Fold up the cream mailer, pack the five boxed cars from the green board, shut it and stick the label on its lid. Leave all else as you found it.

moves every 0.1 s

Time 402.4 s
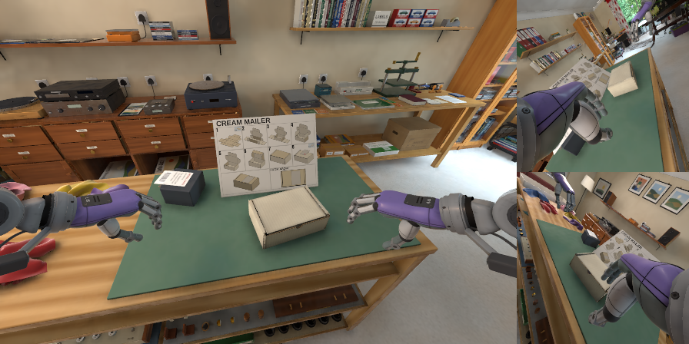C537 R563591315482597516428476565068t515505624i521589626m504589625r488589621e631535233 L441591315518597516428524435026t515474624i521433625m504433625r487432622e378534230 E500538

B498540472
B498538473
B499538473
B499538473
B498538473
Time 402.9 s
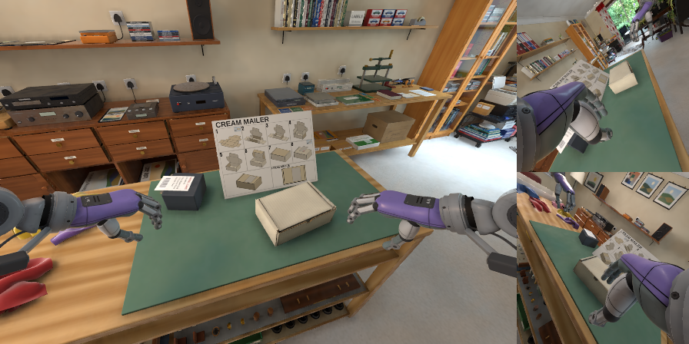C537 R563591315482597516428476565068t515505624i521589626m504589625r488589621e630535233 L441591315518597516428524435026t515474624i521433625m504433625r487432622e378534230 E500538

B498536475
B499535476
B499534476
B499533476
B498531478
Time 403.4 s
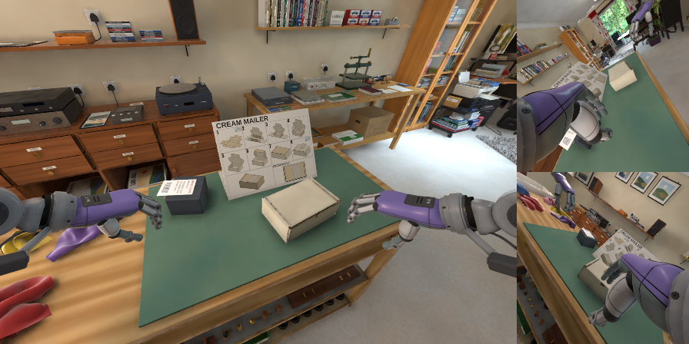C537 R563591315482597516428476565068t515505624i521589626m504589625r488589621e630535233 L441591315518597516428524435026t515474624i521433625m504433625r487432622e378534230 E500538

B498529479
B499528480
B499527481
B499525483
B499523484
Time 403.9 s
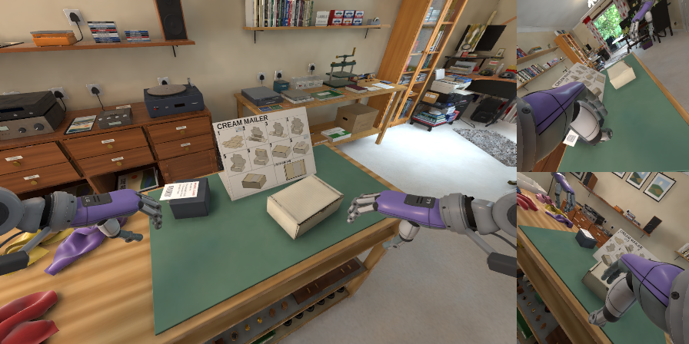C537 R564591315482597516428476565068t515505624i521589626m504589625r488589621e630535232 L441591315518597516428524435026t515474624i521433625m504433625r487432622e378534231 E500538

B499521485
B499519486
B499517488
B499515490
B499513491
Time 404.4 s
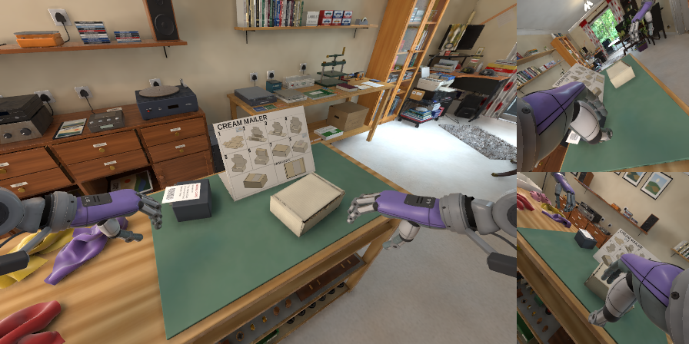C537 R563591315482597516428476565068t515505624i521589626m504589625r488589621e629535232 L441591315518597516428524435026t515474624i521433625m504433625r487432622e377534231 E500538

B499511492
B499508494
B500506496
B500504497
hold
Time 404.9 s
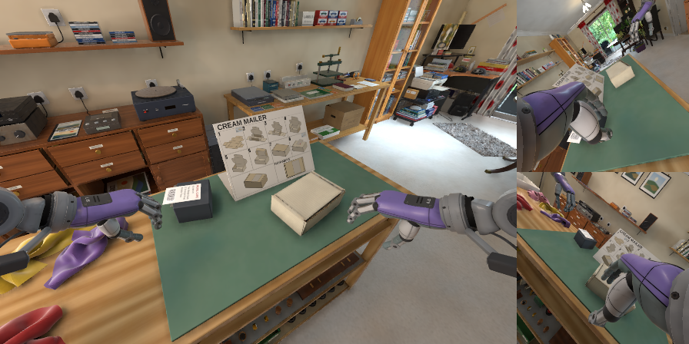C537 R563591315482597516428476565068t515505624i521589626m504589625r488589621e629535231 L441591315518597516428524435026t515474624i521433625m504433625r487432622e376534231 E500538

hold
hold
R500503500 L500503500
R500511500499500500500e500506502 L500511500499500500500e500503503
R500520499e500511503 L500520500e500505506
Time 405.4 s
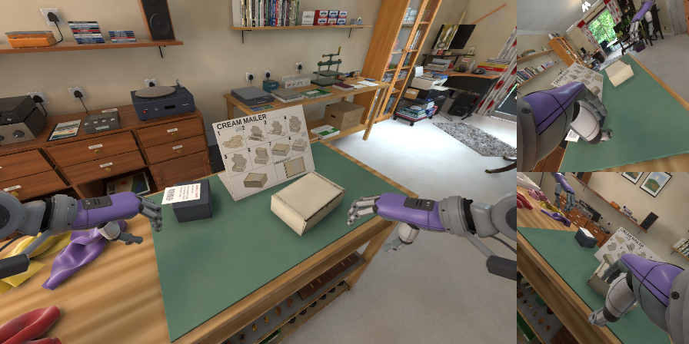C537 R564593314482597515428477565068t515505624i521589626m504589625r488589621e628534231 L441593314518597515428523435026t515474624i521433625m504433625r487432622e376533231 E500538

R500525499499500500500e501514503 L501525500499500500500e500508506
R500520500e501512503 L500520500e500508505
R500513500e501507503 L500513500e501504503
R500511501e500505502 L500511500e501505501
R500517500e500509502 L500517500e500511501
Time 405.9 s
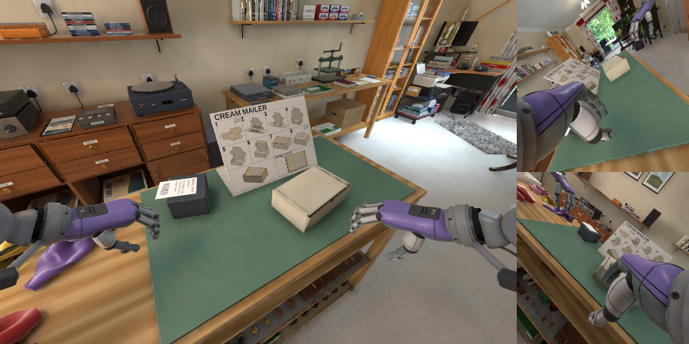C537 R563593309482597514428477565068t515505624i521589626m504589625r488589621e629529228 L441592309518597515428523435026t515474624i521433625m504433625r487432622e376526229 E500538

R500517500501500500500e500510502 L500518501501500500500e501513501
R500511501e499508500 L500512501e501511499
R500505501501500500500 L500505500501500500500e500508497
L500499500e500502498
hold
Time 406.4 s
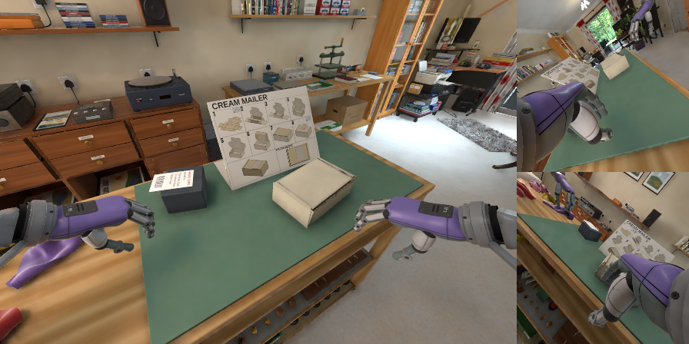C537 R563588307482597516428476565068t515505624i521589626m504589625r488589621e628524226 L441588307518597516428524435026t515474624i521433625m504433625r487432622e376523226 E500538

hold
hold
L486499521506493499500t500502500i500498500m500498500r500498500
L471496541513485497500t500503500i500497500m500497500
L465494547515483496500i500498500
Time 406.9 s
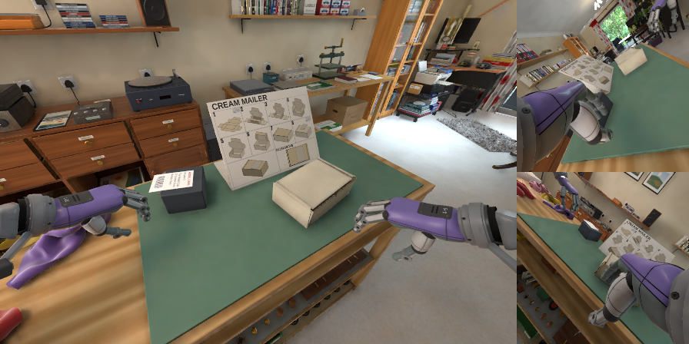C537 R563589307482597516428476565068t515505624i521589626m504589625r488589621e628525226 L433587319517594530438534429030t515476624i521431625m504431625r487430622e376525227 E500538

L463492547516484496500
L461489546518484496500
L461488542518485496500
L469490532515489497500
L477493522512494498500
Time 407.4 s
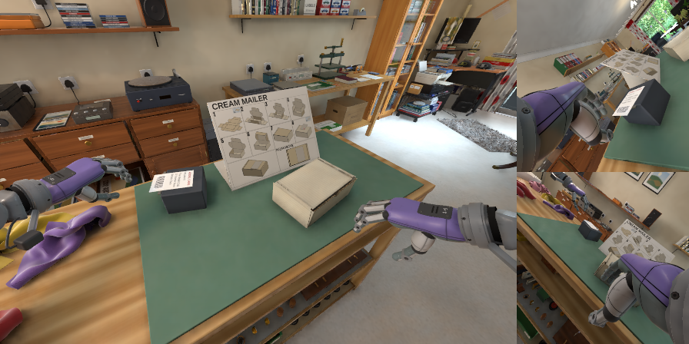C537 R564589307482597516428476565068t515505624i521589626m504589625r488589621e628525226 L415581341513580559459558430031t515476624i521430625m504430625r487430622e376535229 E500538

L480493517511495498500
L481494516510496497500
L480493519512497497500e502519504
L475489526517498497500
L475488528521501496500
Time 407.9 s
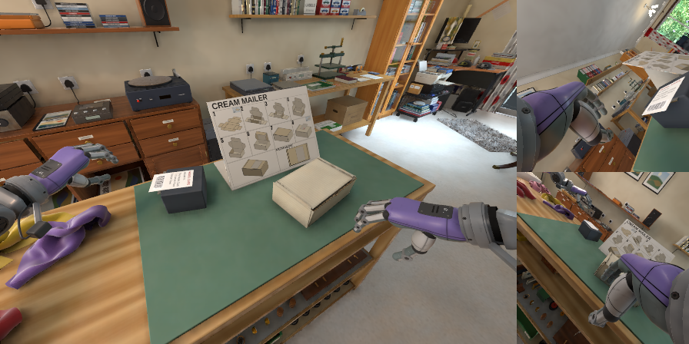C537 R563588307482597516428476565068t515505624i521589626m504589625r488589621e628524226 L403575353513561578467577446031t515477624i521430625m504430625r487430622e377543232 E500538

L485491524521507497500
L498498516517512500500
L509505509512518502500
L518514502507523504500
L523522495500526506500
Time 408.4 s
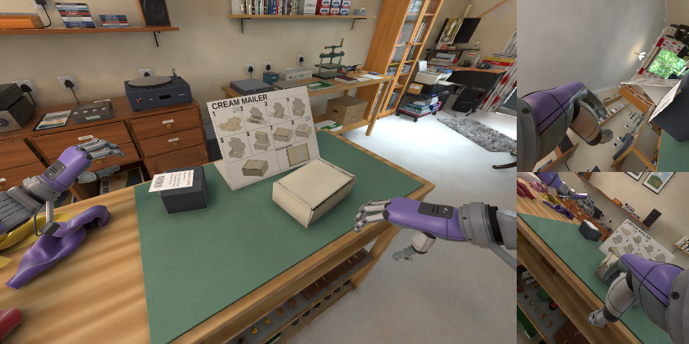C537 R564588307482597516428476565068t515505624i521589626m504589625r488589621e628524226 L407577359539542582453586478031t515477624i521430625m504430625r487430622e383555246 E500538

L523526490494527508500
L519529485489527510500
L513526485488522509500
L507514491492512505500
L502504497497504502500
